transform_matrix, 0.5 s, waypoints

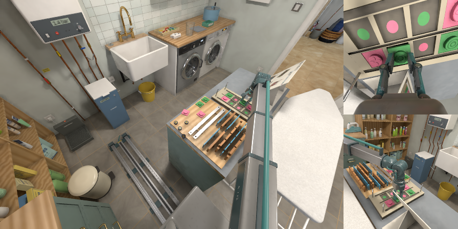R 904 337 895, 6 6 -100, 20 98 7, 32. Base. Camera 6 225 1613, 42 45 -79, 73 -68 0
matrix: -0.977 0.205 0.059 0.904 0.208 0.976 0.062 0.337 -0.045 0.072 -0.996 0.895; gripper: 0.032
base: 0.000 0.000 0.000

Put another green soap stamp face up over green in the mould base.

matrix: -0.977 0.210 0.031 0.902 0.211 0.977 0.030 0.334 -0.024 0.036 -0.999 0.888; gripper: 0.000
